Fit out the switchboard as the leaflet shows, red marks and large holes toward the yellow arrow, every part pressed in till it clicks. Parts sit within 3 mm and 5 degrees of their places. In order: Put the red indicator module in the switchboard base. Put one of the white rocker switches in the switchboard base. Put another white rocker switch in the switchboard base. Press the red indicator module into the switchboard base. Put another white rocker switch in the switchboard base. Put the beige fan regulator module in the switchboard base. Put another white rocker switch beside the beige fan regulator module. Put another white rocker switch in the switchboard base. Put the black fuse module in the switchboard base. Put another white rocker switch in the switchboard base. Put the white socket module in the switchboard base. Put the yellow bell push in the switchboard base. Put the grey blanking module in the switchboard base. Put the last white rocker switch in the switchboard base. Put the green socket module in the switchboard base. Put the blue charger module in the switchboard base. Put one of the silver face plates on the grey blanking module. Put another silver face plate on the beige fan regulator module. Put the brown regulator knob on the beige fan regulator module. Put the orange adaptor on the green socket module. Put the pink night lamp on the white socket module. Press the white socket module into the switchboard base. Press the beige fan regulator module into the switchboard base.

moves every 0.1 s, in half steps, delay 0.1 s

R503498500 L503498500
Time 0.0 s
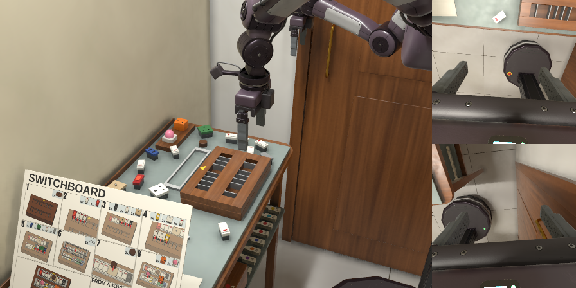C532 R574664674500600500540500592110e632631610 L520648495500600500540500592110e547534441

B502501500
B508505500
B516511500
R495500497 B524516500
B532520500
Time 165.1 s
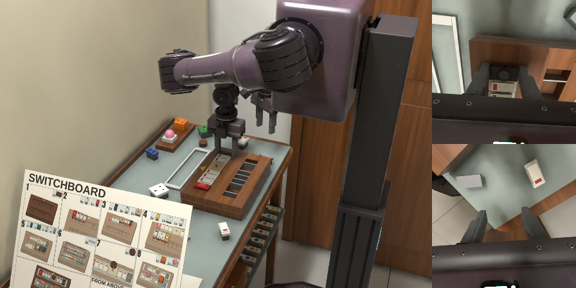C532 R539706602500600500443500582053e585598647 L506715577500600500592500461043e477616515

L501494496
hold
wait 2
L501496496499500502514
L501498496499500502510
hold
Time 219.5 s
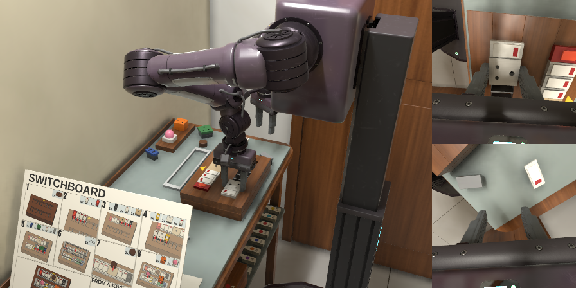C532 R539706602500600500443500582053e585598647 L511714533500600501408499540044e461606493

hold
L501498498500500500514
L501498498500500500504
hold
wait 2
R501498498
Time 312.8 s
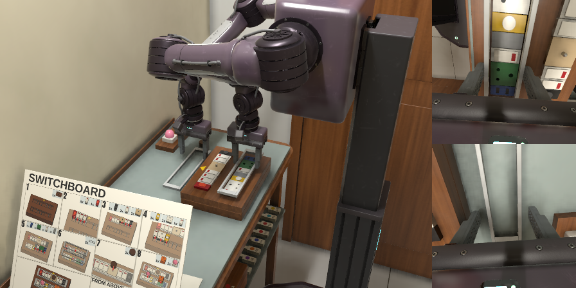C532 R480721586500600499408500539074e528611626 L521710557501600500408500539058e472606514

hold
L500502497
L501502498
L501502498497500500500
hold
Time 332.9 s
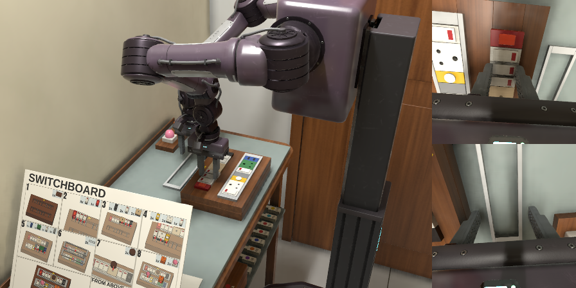C532 R479721586500600499408500540074e527610625 L492712545500600500408500539034e461599494

L501508498
L501502498
L501496498
L500490500
L501490498
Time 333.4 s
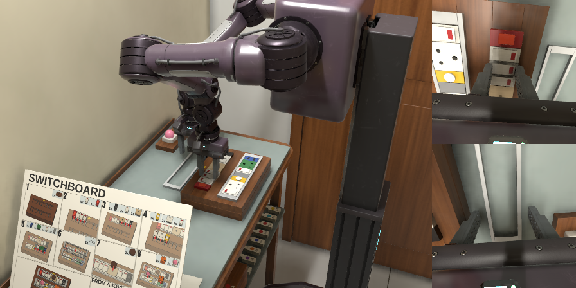C532 R479721586500600499408500540074e528610625 L492711545500600501408500539034e460598493

hold
hold
hold
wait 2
L503502500
hold
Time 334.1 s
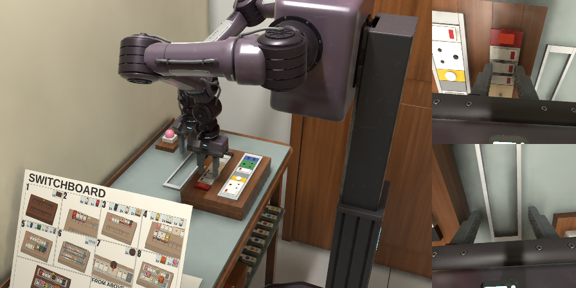C532 R479721586500600499408500540074e528610625 L492711545500600501408500539034e460598493

hold
hold
L517492500
L535486503500500500504
L553490511
L569498517499500502507
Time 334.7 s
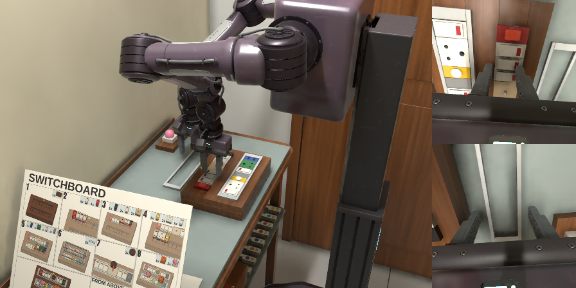C532 R479721586500600499408500539074e528610625 L497709546500600501408500539034e462599497

L575502519
L574502521500500500505
L569502520
L558502515
L537504507
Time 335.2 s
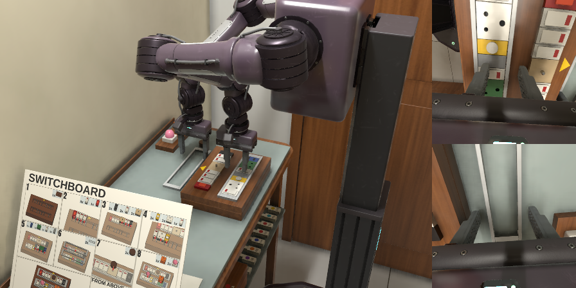C532 R479721586500600499408500540074e528610625 L516709551500600500408500539044e469604509

L512506501
L500508497
L501508496
L501506496
hold
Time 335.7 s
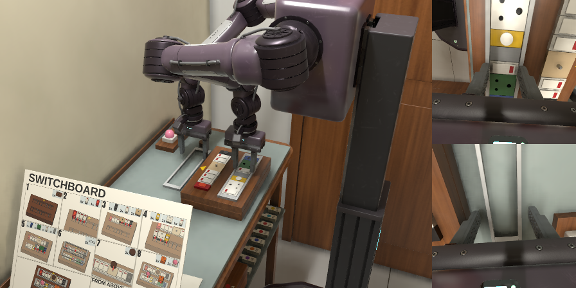C532 R479721586500600499408500539074e528610625 L519711552500600500408500539044e470606510

hold
hold
L501502498
L500504500500500497500
hold
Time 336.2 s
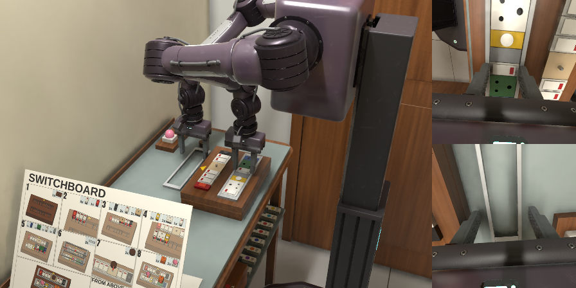C532 R479721586500600499408500540074e528610625 L519712552500600500408500539044e470606510

hold
L502500497
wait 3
L501500498499498502500
L502500497499498502484
hold
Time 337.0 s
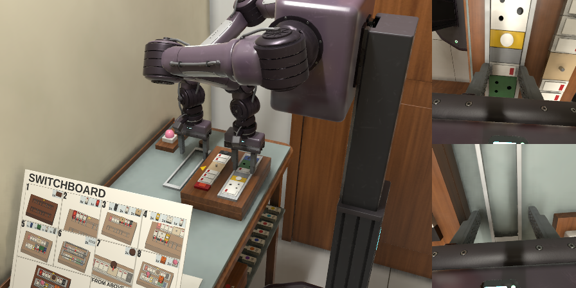C532 R479721586500600499408500540074e528610625 L519712552500600499408500538044e471607511

hold
hold
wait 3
L502500497500500500490
hold
hold
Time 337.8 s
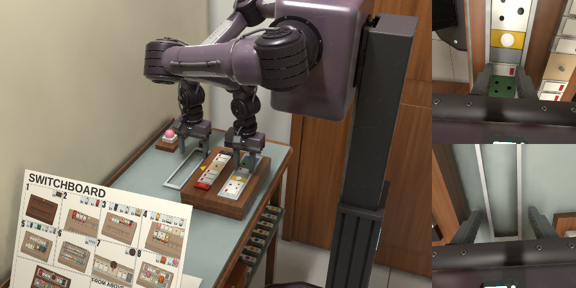C532 R479721586500600499408500539074e528610625 L519712552500600500408500538034e471607511

L502498497
L502496497
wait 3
R502504497 L502498497500500500514
R501510496500502500500 L501498498500500500513
R501514496503502500500
R499512494
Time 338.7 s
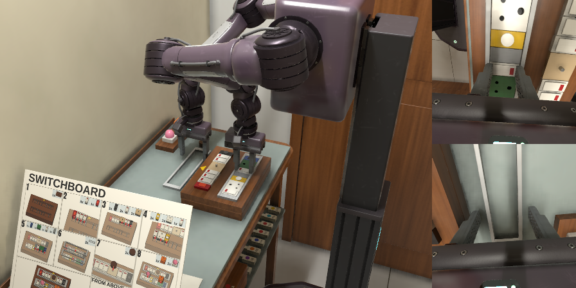C532 R479723586500600500409500540074e527612624 L519712552500600500408500538034e471607511

R500512497
R500510500 L500496497
R501510498 L501472496
R501508498 L499446492500500500503
R501504498 L491440479
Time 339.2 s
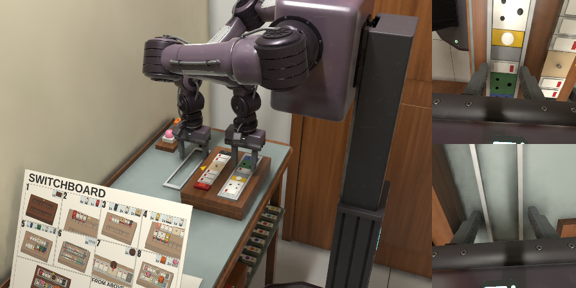C532 R479726586500600500409500540074e526613623 L519706552500600500408500538047e469603510

R501500496500500500460 L482448463500500500506
R501498496500500500460 L469462443
R501498498500500500460 L460472425
R501498498500500500460 L456476414
R501498498500500500490 L454476413500502500505e467460405
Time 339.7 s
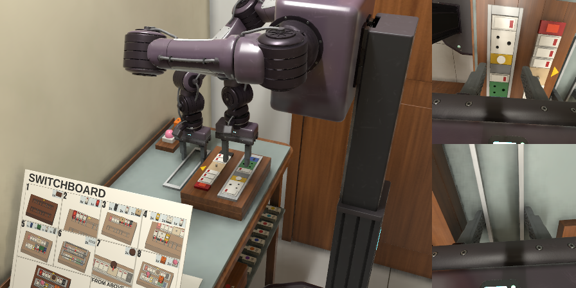C532 R479727586500600500409500540059e527614623 L510696536500600500408500539053e460595493

R501498498500500500490 L454476413
R501498498500500500490 L455478416498500499503
L452482416
L452488416500500500503
L448494418e517492370
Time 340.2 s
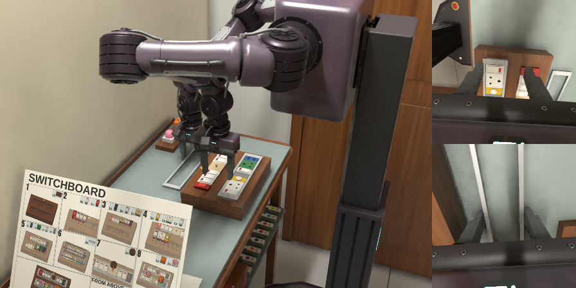C532 R479727586500600500409500540059e526614623 L496691512501600500408501539064e457586462

L445496419e532508363
Re495496497 L445496419e548520360
L446498417499500502505
L445498419e569512387
R504500501 L448496426
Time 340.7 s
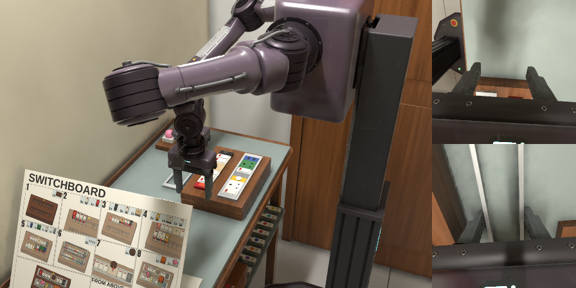C532 R479726585500600500408500540059e526613623 L481690490500600500408500539069e471589425

L469496453
hold
hold
hold
L502498501
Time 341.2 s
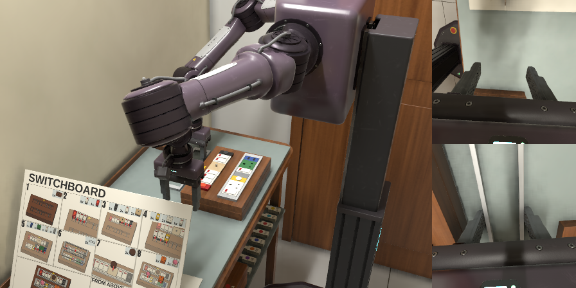C532 R479727586500600500409500540059e526614623 L476690484500600500408500539069e477589418

hold
hold
L503496500
hold
L503498502
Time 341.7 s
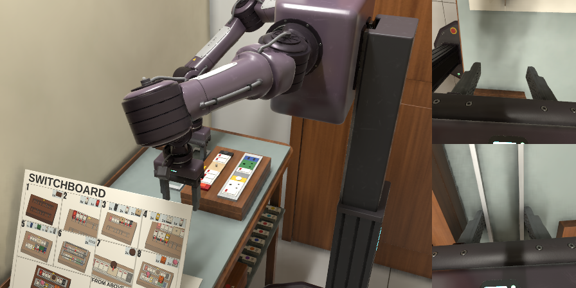C532 R479726585500600500408500540059e526614623 L476690484500600500408500539069e477589418

hold
hold
R503478500
R503454500
R502438501
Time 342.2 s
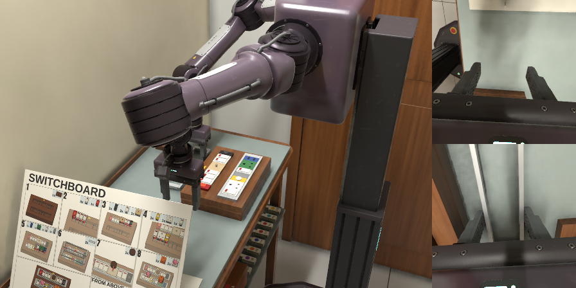C532 R479722585500600500408500540059e527611625 L476690484500600500408500539069e477589418

R503434500e502462514
R508438489 Le499504502
R514450473
R521464456
R526474443
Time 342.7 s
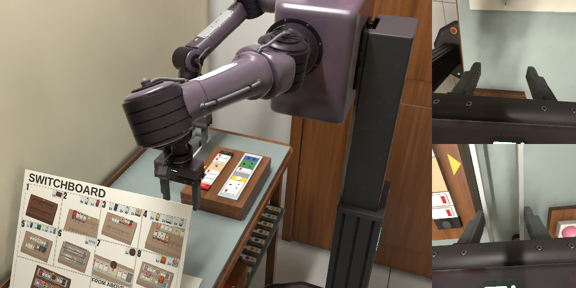C532 R481707580500600500409500540059e527604627 L477690484500600500408500539069e477590418

R540484445
R548492453
R558498463e505504503
R566502473499498502500
R558508480
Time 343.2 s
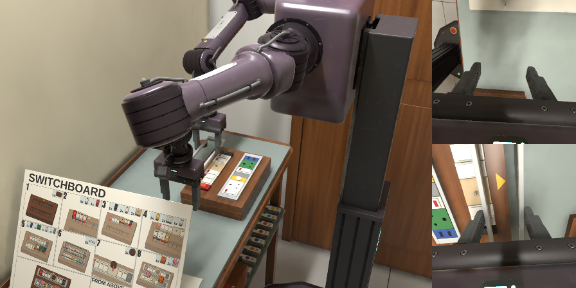C532 R495705568500600500408500540059e527606627 L476690484500600500408500539069e477589418

R545512485498500499500
R529516491
R513516495
R506510499
hold
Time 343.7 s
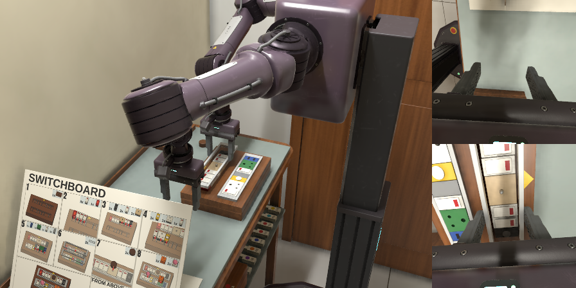C532 R501709565500600500408501540059e528609627 L476690484500600500408500539069e477589418

hold
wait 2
R503504500
R503506500
R503508500500498503500
R503508500
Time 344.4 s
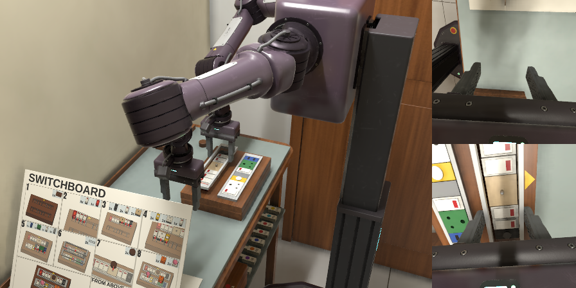C532 R501710565500600500408500540059e528610626 L476690484500600500408500539069e477589418

hold
hold
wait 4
R503498502
hold
hold
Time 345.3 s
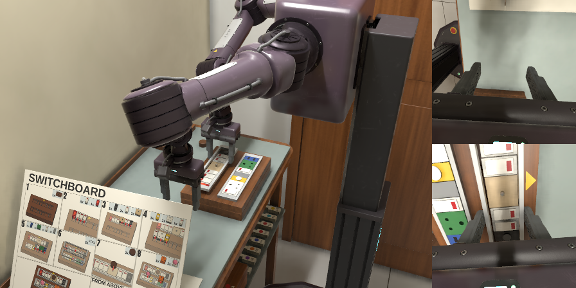C532 R501711565499600500408499539059e529610627 L476690484500600500408500539069e477589418

hold
R502500501
R500502500498500499500
R500504500
R503504500
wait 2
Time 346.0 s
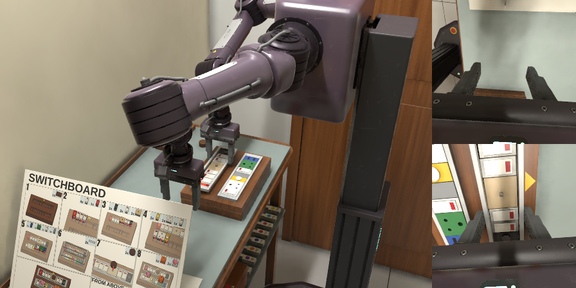C532 R501712565500600499408500539059e529611626 L476690484500600500408500539069e477589418

hold
R502502501
R502506501
hold
hold
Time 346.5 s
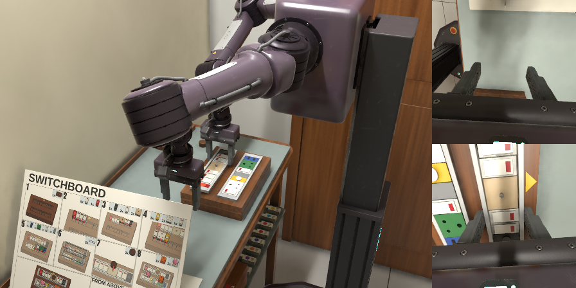C532 R501713565500600499408500539059e529611626 L476690484500600500408500539069e477589418

hold
R503500500
R503504500
R503506500
R503504500500500500500
R503506500
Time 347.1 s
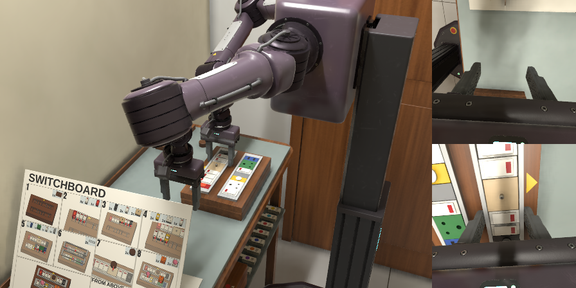C532 R501714565500600500408500539059e528612626 L477690484500600500408500539069e477589418

R502508501
R502512501
R502514501
R502518501
R502522501
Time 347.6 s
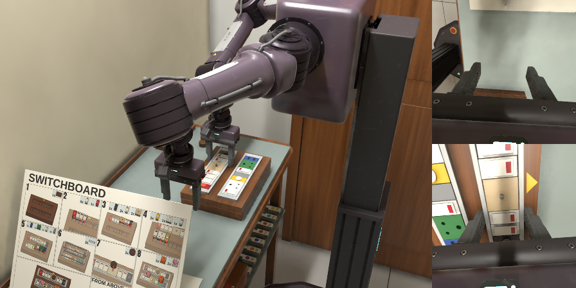C532 R501714565500600500408500539059e528612626 L477690484500600500408500539069e477589418

hold
hold
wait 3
R503516502
R503512502e498500499
R503508502
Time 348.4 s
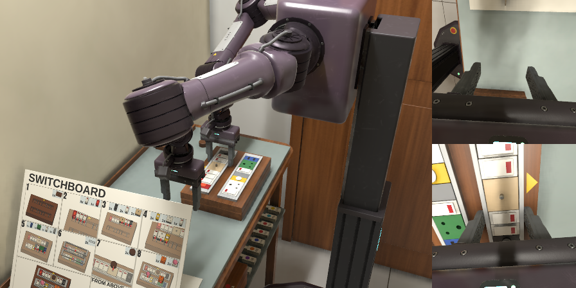C532 R501714565500600500408500539059e528611626 L477690484500600500408500539069e477589418

R504504501
R502500501
R502498501
hold
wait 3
R502496501
